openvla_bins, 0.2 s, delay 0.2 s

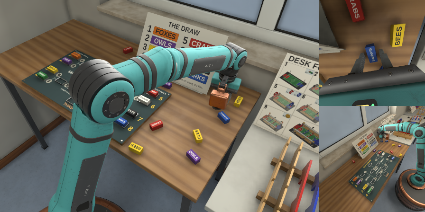R 270 -27 1055, 0 70 71, 90 31 -30, 42. Camera 1556, 0 -70 -71

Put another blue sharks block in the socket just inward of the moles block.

127 127 128 128 128 128 0
